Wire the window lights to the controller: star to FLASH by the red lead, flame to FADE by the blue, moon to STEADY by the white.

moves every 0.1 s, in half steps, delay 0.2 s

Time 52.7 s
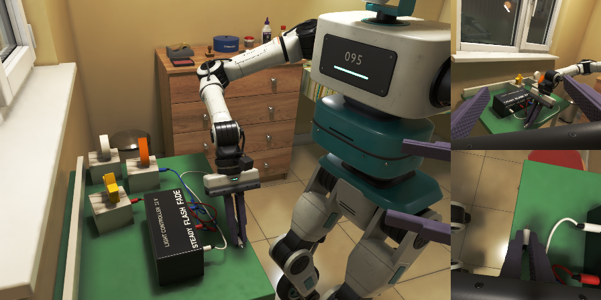C530 R513658408512591460405499470011e495586508 L565575356414507551545465582128e656622370

R445442585500538497500e503458596
R436456604502544496500e516460609
R434468611501550494500e529468614
R434478611501554494500e538470605
R431492611502556496500
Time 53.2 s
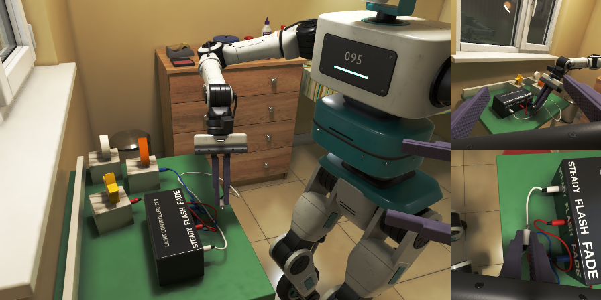C530 R500641426501591458400501499011e495576529 L565575356414507551545465582128e656622370

R426500610500556497500
R425506613498558497500
R428508616498558497500
R430508612500556497500
R427510609500556497500
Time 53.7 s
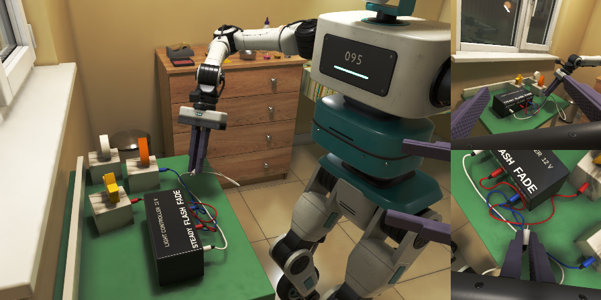C530 R481639457483591461414506550011e508569556 L565575356414507551545465582128e656622370

R424516604499552498500
R419520595497548500500
R414522581497544500500
R412522565499538498500
R413524531500524500500
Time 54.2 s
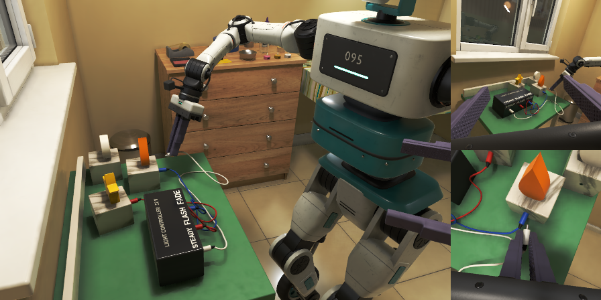C530 R461643486469591472449509586011e519563568 L565575356414507551545465582128e656622370

R419524499501510502500e458518462
R428520482501504502500e457516457
R436512479e463520458
R450512481
R460508480
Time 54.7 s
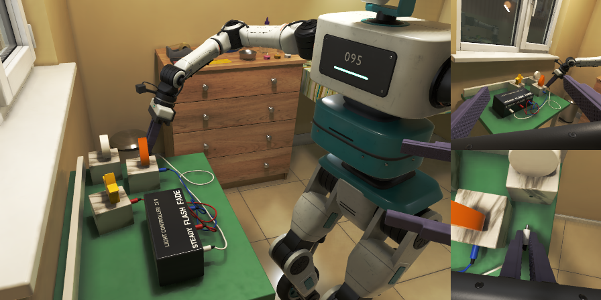C530 R439649492464591478467510594011e512567561 L565575356414507551545465582128e656622370

R477504487
hold
hold
hold
hold
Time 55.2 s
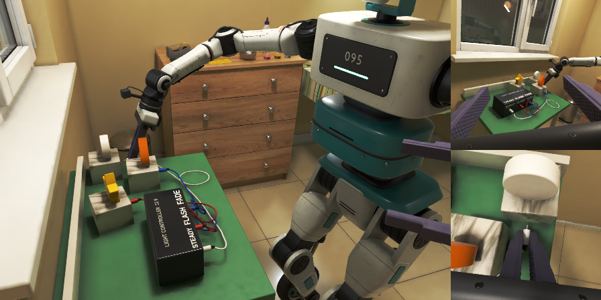C530 R430651489464591478467510594011e507571554 L565575356414507551545465582128e656622370

hold
R498504501
R496508501
R493506498
R489502496
R485500497
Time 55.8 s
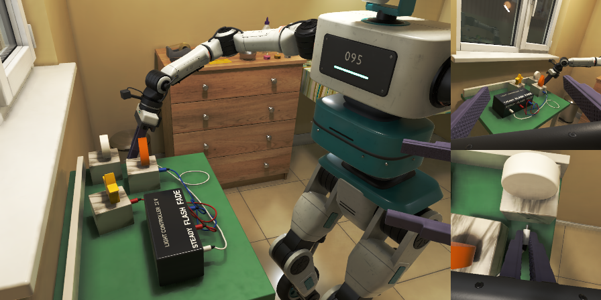C530 R429652489464591478467510594011e507571554 L565575356414507551545465582128e656622370

R484500495
R484500495
R485500494
R482502496
R479500496
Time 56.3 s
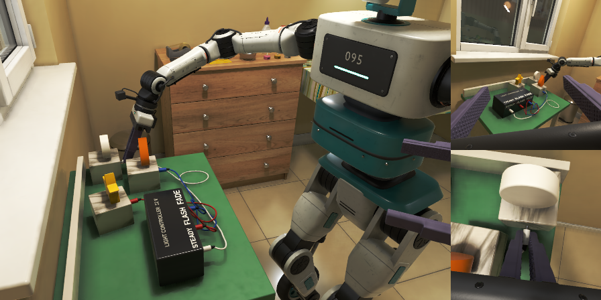C530 R426652487464591478467510594011e505572551 L566575356414507551545465582128e656622370

R482500496
hold
R489502499
R492502499
hold
hold
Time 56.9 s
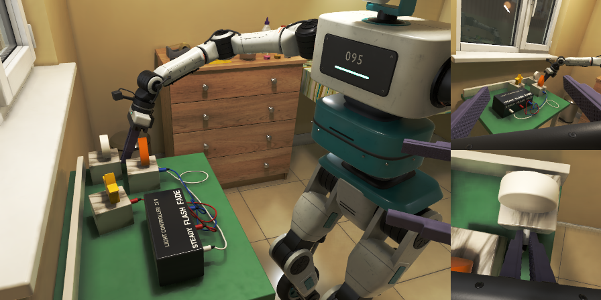C530 R425652487465591478467510594011e503572549 L566575356414507551545465582128e656622370

R494502499500500503515
R496502501
R498502501
hold
R504500502
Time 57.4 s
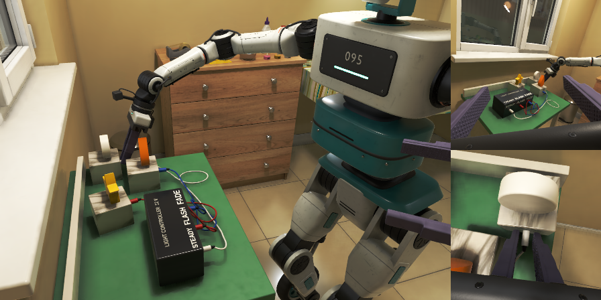C530 R424652487464591478467510594026e504572549 L565575356414507551545465582128e656622370

R507498502
R512482506
R519460511
R535438516
R552426518
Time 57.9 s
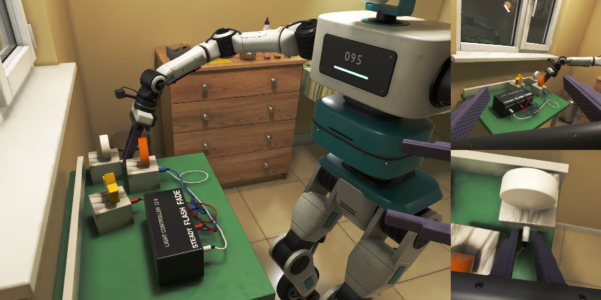C530 R427649488464591478467510594026e505572551 L565575356414507551545465582128e656622370

R570420522
R583418522499500498540
R584422521499500498540
R576426517500500497540
R558442513500498497540
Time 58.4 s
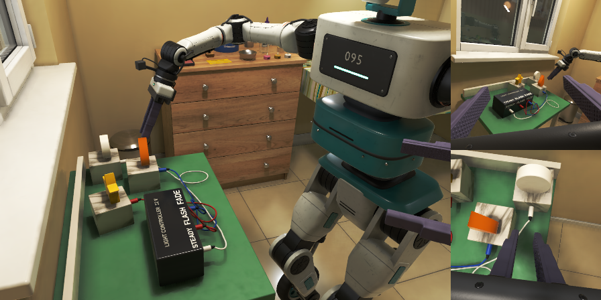C530 R444629494463590478467510594026e515563564 L565575356414507551545465582128e656622370

R539462511502498499531
R520482507
R507494502499500498500
R500500500
hold
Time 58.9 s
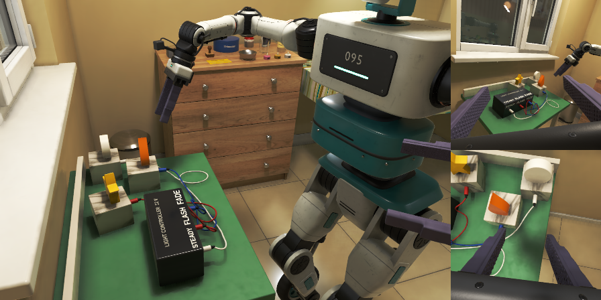C530 R455617497463590478467509594070e524558572 L565575356414507551545465582128e656622370

hold
hold
hold
hold
hold
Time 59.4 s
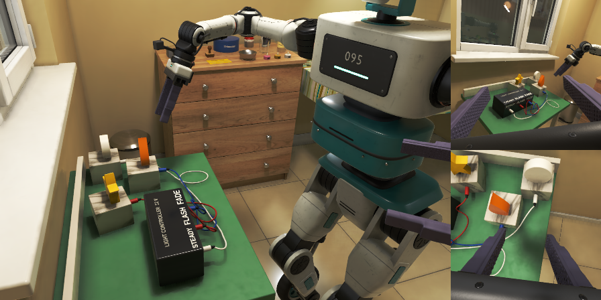C530 R455617497464591478467510594070e525558572 L565575356414507551545465582128e656622370

hold
hold
hold
hold
hold
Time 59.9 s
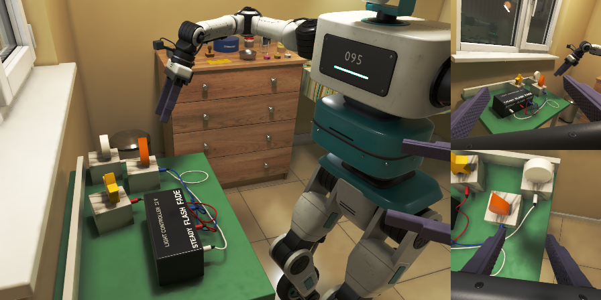C530 R455617497464591478467510594070e525558572 L565575356414507551545465582128e656622370

done
